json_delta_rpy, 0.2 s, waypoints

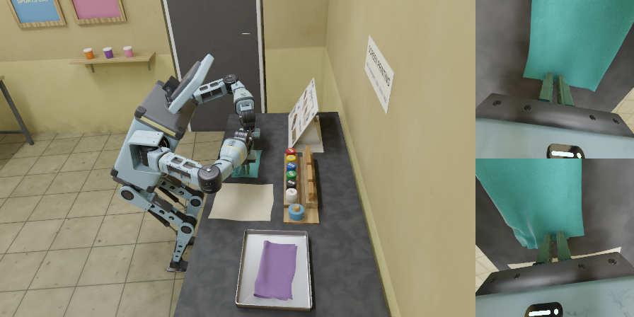R 493 -109 26, 0 0 -100, 100 0 0, 10. L 498 104 26, 0 0 -100, -100 0 0, 9. Base. Camera 707 -1500 1112, -14 80 -58, 99 12 -9

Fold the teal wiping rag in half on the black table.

{"right": {"position": {"x": 0.0, "y": 0.0, "z": -4.0}, "rotation": {"roll": 0.0, "pitch": -0.4, "yaw": -0.5}}, "left": {"position": {"x": 0.0, "y": 0.0, "z": -6.0}, "rotation": {"roll": -0.5, "pitch": -0.7, "yaw": 0.1}, "grip": 0.09}, "base": {"forward": 0.4, "left": -0.7, "turn_left": 0.0}}
